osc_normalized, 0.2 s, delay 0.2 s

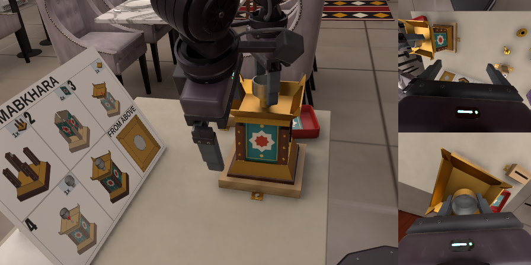R 419 75 954, 1 -2 -100, 53 -85 2, 54. L 429 331 1025, 1 -41 -91, -2 91 -41, 110. Camera 296 763 1296, 31 -79 -53, -94 -32 -8

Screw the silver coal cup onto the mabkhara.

[-0.001, 0.004, 0.000, 0.002, 0.003, -0.061, 0.14, 0.000, 0.000, 0.000, 0.000, 0.000, 0.000, -1.00]
